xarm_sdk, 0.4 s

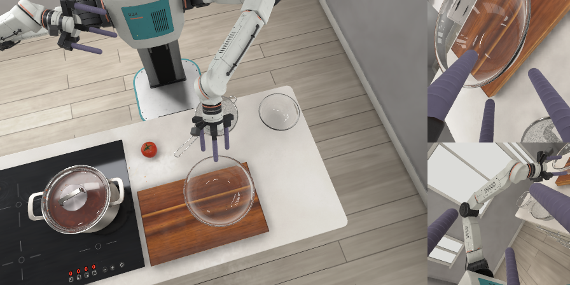R 377 -140 1316, 47 88 -7, 88 -47 -9, 116. L 772 111 1072, 65 -11 -75, -54 -76 -36, 85. Camera 1069 21 2042, -32 9 -94, 27 96 0
right.set_servo_cartesian([377.2, -140.4, 1315.9, -126.6, -83.3, 8.3])
right.set_gripper_position(850)
left.set_servo_cartesian([772.3, 111.1, 1072.4, -154.6, -33.6, -50.2])
left.set_gripper_position(622)

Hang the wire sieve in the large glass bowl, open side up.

right.set_servo_cartesian([377.4, -140.3, 1315.9, -127.3, -83.3, 9.0])
left.set_servo_cartesian([697.6, 93.1, 1073.1, -147.9, -19.7, -63.6])
